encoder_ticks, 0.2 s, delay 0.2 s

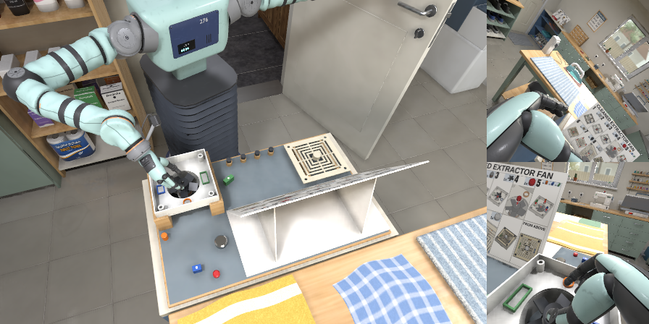R joints 42 91 -38 116 78 -43 91, 530 -308 974, 18 54 -82, 95 -31 1, 25, tips 13 13 104, 13 65 105, 6 36 62. L joints 19 84 36 93 -88 83 -121, 467 415 1278, 31 -95 -10, -86 -32 40, 81, tips 13 10 103, 18 -89 104, 3 -89 105. Torso joints 220. Base. Camera 984 -410 1630, -49 34 -80, 58 82 -1
2521,3085,1619,3365,2933,1561,3080,25,13,13,104,13,65,105,6,36,62,2269,3004,2453,3105,1050,2993,672,81,13,10,103,18,-89,104,3,-89,105,220,0,0,2048

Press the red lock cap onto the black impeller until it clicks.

2667,2966,1590,3171,2980,1403,3090,20,13,16,104,13,62,105,6,37,62,2270,3004,2452,3105,1051,2993,672,81,13,10,103,18,-89,104,3,-89,105,220,0,0,2048
